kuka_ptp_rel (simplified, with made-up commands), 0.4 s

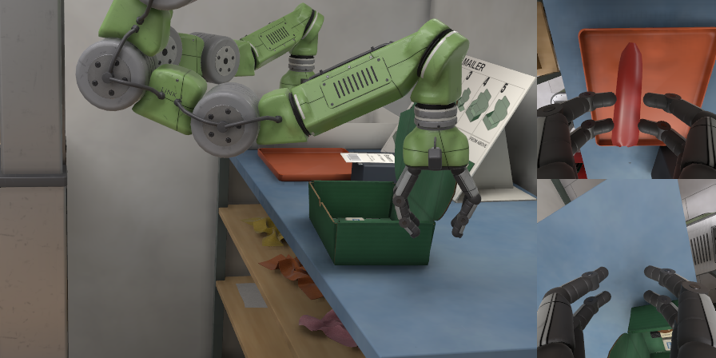R joints 18 -26 84 60 62 -147 -115, 465 -311 126, 11 0 -99, -92 38 -10, 45, tips 18 -30 147, 18 31 146, -18 31 146, -18 -30 147. L joints 37 1 67 39 129 135 -90, 463 484 76, 0 0 -100, 100 -4 0, 29, tips 18 26 130, 18 -19 130, -18 -23 130, -18 22 130. Torso joints 737. Base. Camera -69 -1469 531, 22 94 -27, 97 -22 5

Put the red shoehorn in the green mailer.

R: PTP_REL {A1 0.05, A2 -0.09, A3 0.05, A4 0.07, A5 0.04, A6 -0.02, A7 -0.03}
R: GRIP(44.6)
L: PTP_REL {A1 -5.05, A2 -10.20, A3 13.41, A4 1.89, A5 -7.49, A6 10.04, A7 -2.42}
L: GRIP(28.2)
